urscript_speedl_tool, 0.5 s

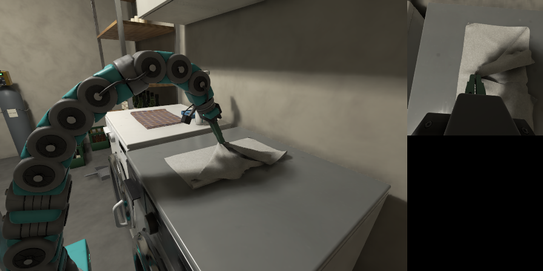R 67 259 624, 40 88 24, 52 0 -86, 2. Camera 1155, 1 37 93, 100 -2 0

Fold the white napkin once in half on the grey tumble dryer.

speedl(in_tool([0.000, 0.002, 0.001, 0.00, 0.00, 0.00]), a=5)
rq_move(252)
